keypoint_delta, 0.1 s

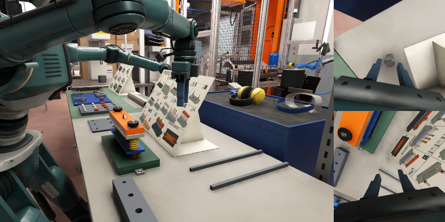R 52 139 659, 0 100 0, 31 0 95, 46. L -8 284 1164, 0 100 0, -20 0 -98, 42. Base. Camera 337, 0 25 97, 100 -1 0

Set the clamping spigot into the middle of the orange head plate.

L500515500501500499501500499 B500500500
